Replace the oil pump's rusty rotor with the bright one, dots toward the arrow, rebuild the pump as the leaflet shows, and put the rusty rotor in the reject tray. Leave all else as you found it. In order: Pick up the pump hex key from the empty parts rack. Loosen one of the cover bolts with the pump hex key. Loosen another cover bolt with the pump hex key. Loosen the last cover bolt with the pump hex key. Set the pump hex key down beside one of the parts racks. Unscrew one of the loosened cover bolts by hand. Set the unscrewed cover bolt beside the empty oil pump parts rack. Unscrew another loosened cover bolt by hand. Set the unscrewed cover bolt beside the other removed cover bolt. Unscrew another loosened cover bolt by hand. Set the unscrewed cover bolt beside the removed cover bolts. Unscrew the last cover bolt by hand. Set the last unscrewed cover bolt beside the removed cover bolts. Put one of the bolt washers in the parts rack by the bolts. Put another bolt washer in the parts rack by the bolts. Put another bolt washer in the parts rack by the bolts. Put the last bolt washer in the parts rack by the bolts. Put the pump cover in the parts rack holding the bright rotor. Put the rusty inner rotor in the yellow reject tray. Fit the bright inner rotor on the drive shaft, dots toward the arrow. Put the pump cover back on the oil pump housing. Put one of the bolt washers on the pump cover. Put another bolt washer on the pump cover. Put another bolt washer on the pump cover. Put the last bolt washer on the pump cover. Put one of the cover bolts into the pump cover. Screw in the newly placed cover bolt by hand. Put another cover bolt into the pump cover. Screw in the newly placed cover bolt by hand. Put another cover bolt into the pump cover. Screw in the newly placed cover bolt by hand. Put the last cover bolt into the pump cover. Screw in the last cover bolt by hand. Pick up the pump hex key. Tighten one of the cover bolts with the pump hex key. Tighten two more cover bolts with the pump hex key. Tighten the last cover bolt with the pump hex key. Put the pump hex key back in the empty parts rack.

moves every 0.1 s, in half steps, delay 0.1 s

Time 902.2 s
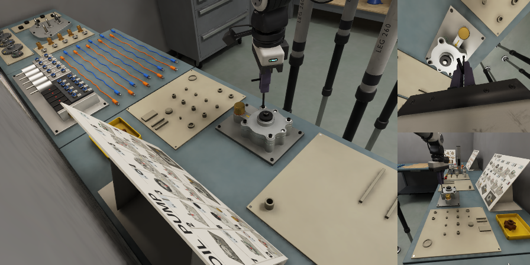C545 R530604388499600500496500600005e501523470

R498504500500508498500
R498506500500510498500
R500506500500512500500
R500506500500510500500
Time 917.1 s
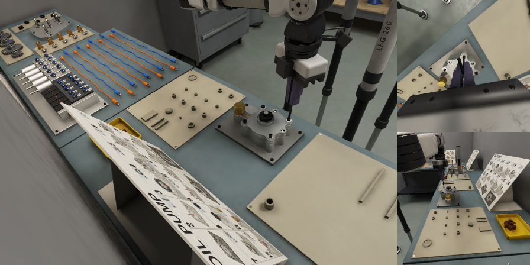C545 R544604373500600500535500406005e490557445

hold
R500504500
hold
R500504498
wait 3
R500504500
hold
R500502500
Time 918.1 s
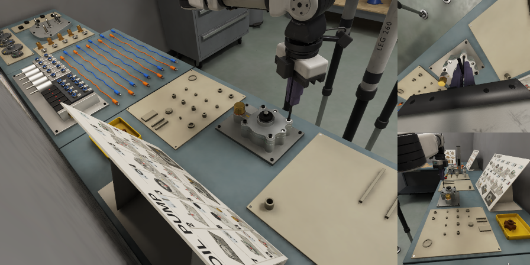C545 R544604373499600500535501406005e490557445

hold
R500504502
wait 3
R500504500
hold
hold
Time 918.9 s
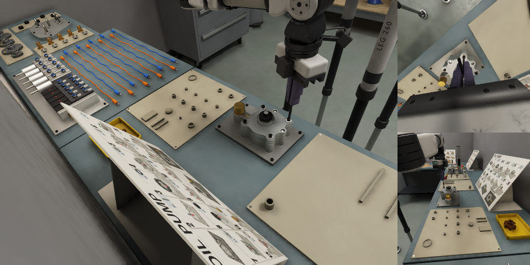C545 R544604374499600500535500406005e490557445

hold
R500502500
hold
R500504500
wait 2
R500500500
R500498498502500500500
R500496500
R500496500502500500500
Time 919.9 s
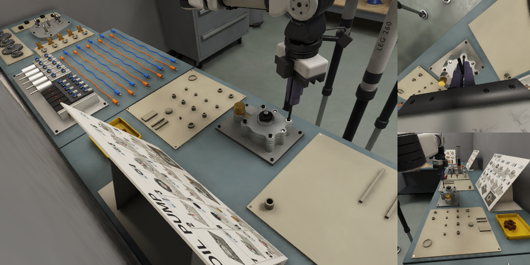C545 R544604373499600501535501406005e490557444

R500496498502500500500
hold
hold
hold
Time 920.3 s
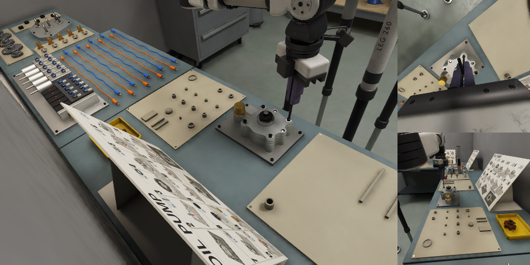C545 R544603373499600502535502406005e490556444

hold
hold
hold
hold
hold
hold
hold
hold
R500500502
hold
R498500500
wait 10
R502500500
hold
R500500500
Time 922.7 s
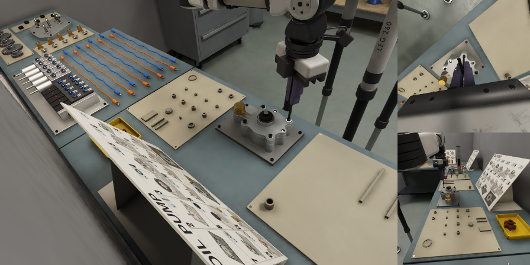C545 R544603373499600502535502406005e490556444

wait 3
R500502500
R500504500
R500506500
hold
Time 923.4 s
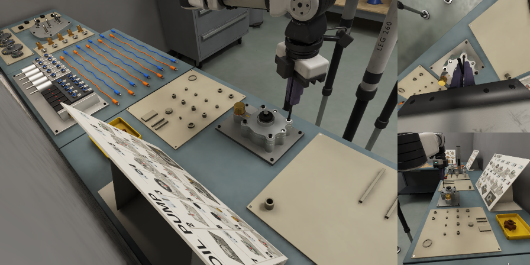C545 R544604373499600502535502406005e490556444

R500504500
hold
hold
R500500500
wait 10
R500502500
R500504500
hold
R500504500500504500500
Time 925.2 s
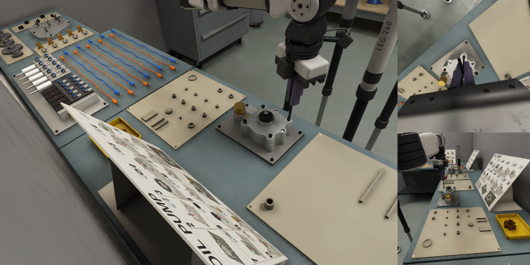C545 R544604373499600502535502406005e490556444

R500504500500510500500
R500504500500514500500
R500504500500516500500
R500504500500516500500
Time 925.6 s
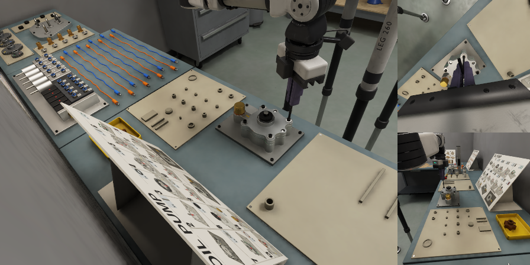C545 R544604373499600502528502404005e490556444

R500504500500516500500
R500504500500518500500
R500504500500518500500
R500504500500514500500
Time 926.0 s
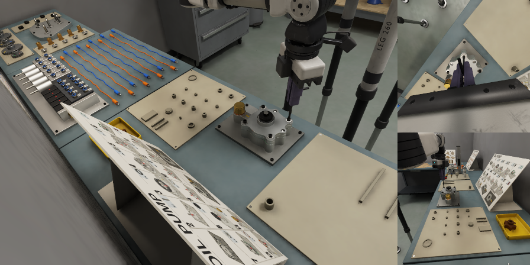C545 R544604373499600502515502401005e490555444

R500504500500510498500
R500504500500506498500
R500502502500506500500
R500502500502506500500
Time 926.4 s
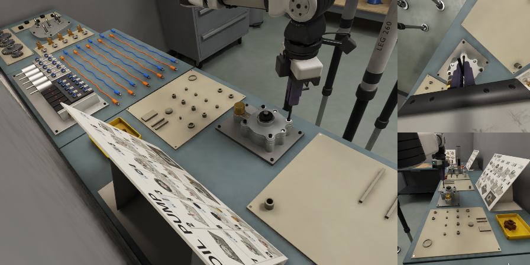C545 R544604373500600502509502400005e490555444

R500504500502506500500
R500504500500506500500
R500504500500506500500
R500502500500506500500
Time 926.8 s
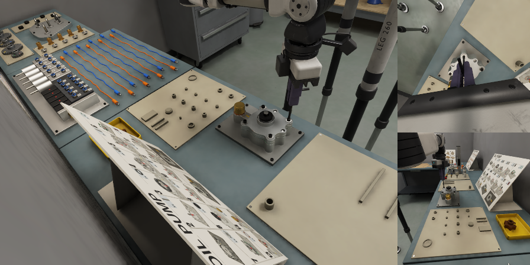C545 R544604373500600502504502400005e490555444

R500504502500506500500
R500504502500506500500
R500504500502506500500
R500502500502504500500
